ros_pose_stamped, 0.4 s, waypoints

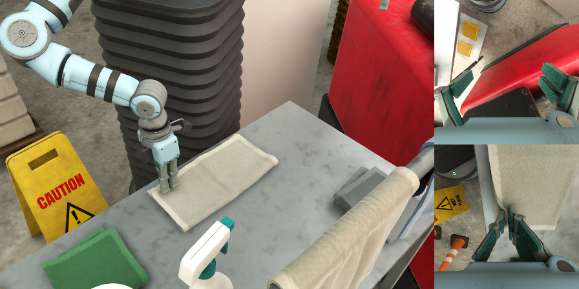R 215 -426 29, 8 -4 -100, 91 -41 9, 6. L 552 212 264, 0 0 -100, 0 100 0, 120. Camera 569 -896 714, -31 65 -70, 91 42 -1
right_pose: {position: {x: 0.2146, y: -0.4258, z: 0.0286}, orientation: {x: 0.839, y: 0.542, z: 0.022, w: 0.037}}
right_gripper: {position: 0.0060}
left_pose: {position: {x: 0.5519, y: 0.2120, z: 0.2638}, orientation: {x: 0.000, y: -1.000, z: 0.000, w: 0.000}}
left_gripper: {position: 0.1200}

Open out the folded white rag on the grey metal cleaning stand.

right_pose: {position: {x: 0.3026, y: -0.4659, z: 0.1267}, orientation: {x: 0.839, y: 0.543, z: -0.010, w: 0.040}}
right_gripper: {position: 0.0064}
left_pose: {position: {x: 0.5520, y: 0.2120, z: 0.2638}, orientation: {x: 0.000, y: -1.000, z: 0.000, w: 0.000}}
